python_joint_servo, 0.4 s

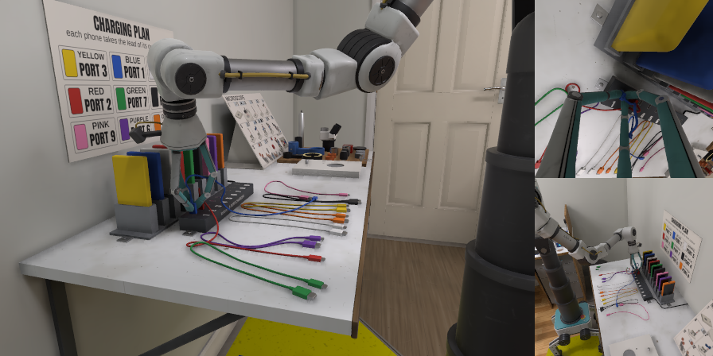R joints 32 1 -50 70 9 -98 132, 582 -57 50, 11 -27 -96, 3 -96 27, 0, tips 0 -10 196, 3 4 200, -3 4 200. Torso joints 519. Base. Camera 214 562 286, 30 -92 -25, -95 -30 -2
arm.servo_j([0.561, 0.018, -0.876, 1.223, 0.162, -1.703, 2.306])
arm.gripper.move(0.000)
arm.move_thumb(0.000, -0.010, 0.196)
arm.move_index(0.003, 0.004, 0.200)
arm.move_middle(-0.003, 0.004, 0.200)
torso.move(0.519)
base.move(0.000, 0.000, 0.000)

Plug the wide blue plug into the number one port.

arm.servo_j([0.562, 0.017, -0.876, 1.222, 0.162, -1.702, 2.306])
arm.gripper.move(0.024)
arm.move_thumb(0.000, -0.023, 0.195)
arm.move_index(0.015, 0.009, 0.200)
arm.move_middle(-0.015, 0.009, 0.199)
